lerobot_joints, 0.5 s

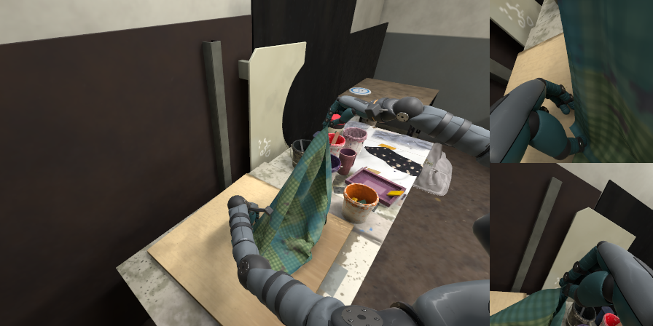R joints 111 17 -89 63 -95 37 -144, 637 57 456, 37 45 -81, 79 30 53, 0, tips 15 42 124, 24 47 125, 5 48 125, -10 43 56, -22 42 51. L joints 53 33 -34 42 65 -58 -28, 592 305 38, -8 -5 -100, -95 32 6, 42, tips 15 -18 125, 23 -75 125, 6 -75 125, -10 -40 66, -21 -39 60. Torso joints 650. Camera -48 347 803, 81 -2 -58, -5 -100 -3
{"right_j1.pos": 111.3, "right_j2.pos": 17.0, "right_j3.pos": -89.4, "right_j4.pos": 62.8, "right_j5.pos": -95.2, "right_j6.pos": 36.6, "right_j7.pos": -143.9, "right_grip.pos": 0, "right_thumb_x.pos": 14.6, "right_thumb_y.pos": 41.9, "right_thumb_z.pos": 124.4, "right_index_x.pos": 23.8, "right_index_y.pos": 47.4, "right_index_z.pos": 124.8, "right_middle_x.pos": 5.3, "right_middle_y.pos": 47.7, "right_middle_z.pos": 125.3, "right_ring_x.pos": -9.9, "right_ring_y.pos": 43.1, "right_ring_z.pos": 55.8, "right_little_x.pos": -21.8, "right_little_y.pos": 41.7, "right_little_z.pos": 50.7, "left_j1.pos": 53.5, "left_j2.pos": 33.1, "left_j3.pos": -34.0, "left_j4.pos": 42.2, "left_j5.pos": 64.8, "left_j6.pos": -58.2, "left_j7.pos": -28.1, "left_grip.pos": 43, "left_thumb_x.pos": 15.1, "left_thumb_y.pos": -18.4, "left_thumb_z.pos": 124.6, "left_index_x.pos": 23.3, "left_index_y.pos": -75.0, "left_index_z.pos": 125.4, "left_middle_x.pos": 5.9, "left_middle_y.pos": -75.2, "left_middle_z.pos": 124.9, "left_ring_x.pos": -9.8, "left_ring_y.pos": -40.4, "left_ring_z.pos": 65.9, "left_little_x.pos": -21.4, "left_little_y.pos": -39.3, "left_little_z.pos": 59.6, "t1.pos": 649.5}

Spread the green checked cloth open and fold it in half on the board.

{"right_j1.pos": 111.2, "right_j2.pos": 17.0, "right_j3.pos": -89.5, "right_j4.pos": 62.8, "right_j5.pos": -95.3, "right_j6.pos": 36.4, "right_j7.pos": -143.8, "right_grip.pos": 0, "right_thumb_x.pos": 16.9, "right_thumb_y.pos": 60.4, "right_thumb_z.pos": 117.4, "right_index_x.pos": 20.6, "right_index_y.pos": 39.1, "right_index_z.pos": 121.2, "right_middle_x.pos": 5.2, "right_middle_y.pos": 39.6, "right_middle_z.pos": 121.0, "right_ring_x.pos": -10.3, "right_ring_y.pos": 42.7, "right_ring_z.pos": 55.9, "right_little_x.pos": -21.2, "right_little_y.pos": 40.9, "right_little_z.pos": 51.4, "left_j1.pos": 53.7, "left_j2.pos": 32.7, "left_j3.pos": -33.9, "left_j4.pos": 41.6, "left_j5.pos": 67.8, "left_j6.pos": -59.6, "left_j7.pos": -41.9, "left_grip.pos": 43, "left_thumb_x.pos": 15.4, "left_thumb_y.pos": -18.5, "left_thumb_z.pos": 123.9, "left_index_x.pos": 23.3, "left_index_y.pos": -75.2, "left_index_z.pos": 125.4, "left_middle_x.pos": 5.9, "left_middle_y.pos": -75.4, "left_middle_z.pos": 124.9, "left_ring_x.pos": -9.9, "left_ring_y.pos": -40.4, "left_ring_z.pos": 65.9, "left_little_x.pos": -21.1, "left_little_y.pos": -39.4, "left_little_z.pos": 59.5, "t1.pos": 649.6}
